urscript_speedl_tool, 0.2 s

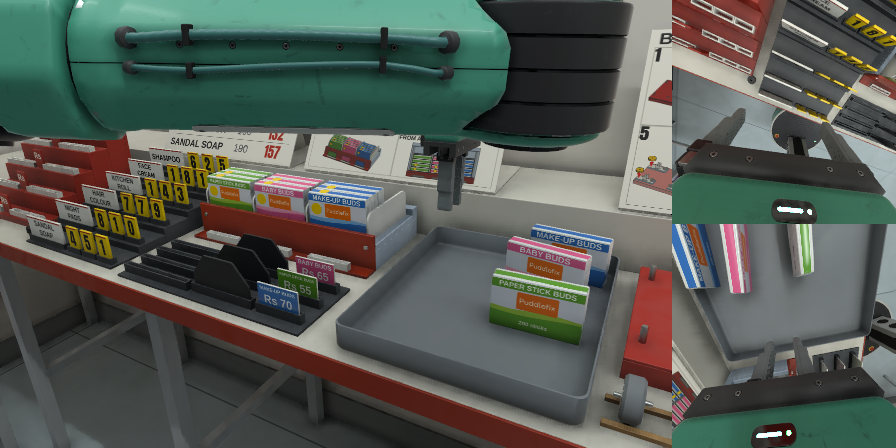R 156 255 705, -4 100 -6, -53 -7 -85, 27. L -583 124 995, 0 100 0, 95 0 -33, 110. Base. Camera 1226, -2 38 93, 100 5 0

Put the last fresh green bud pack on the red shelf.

speedl(in_tool([0.219, 0.096, 0.002, 0.12, 0.00, 0.00]), a=5) # right
rq_move(193) # right
speedl(in_tool([0.000, 0.000, 0.000, 0.00, 0.00, 0.00]), a=5) # left
rq_move(0) # left
set_base([0.000, 0.000, 0.00])
